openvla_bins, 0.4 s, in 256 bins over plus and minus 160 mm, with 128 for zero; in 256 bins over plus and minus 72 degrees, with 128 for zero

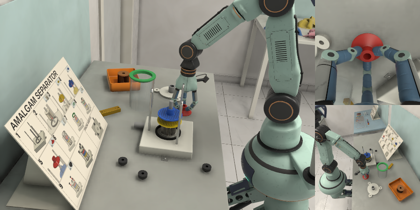R 108 6 1306, -7 86 50, -10 50 -86, 21, tips 0 -20 145, 16 10 144, -15 8 144. Base. Camera 685, 7 -86 -51

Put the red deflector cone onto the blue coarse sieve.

127 83 83 128 128 128 11 128 128 128 128 128 128 128 129 128 128 128 128
